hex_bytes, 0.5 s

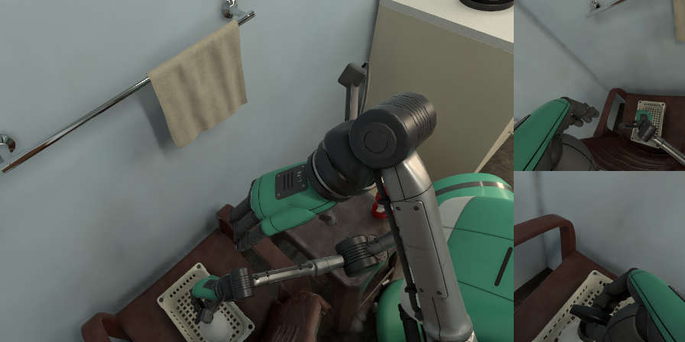R -265 976 229, -20 92 -34, -82 3 56, 7, tips 16 33 124, 22 56 125, 5 55 125, -10 43 56, -22 42 51. L -10 423 214, 3 100 1, 100 -3 -4, 96, tips 15 12 123, 21 -106 124, 4 -106 125, -13 -107 122, -28 -104 102. Camera 1611, -10 81 58, 99 12 0

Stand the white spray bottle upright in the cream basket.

79D859901800800800FFF7F37F8805800800800800800800800800800800800800800800800800800800000800800800800800800800800800800800800800800800
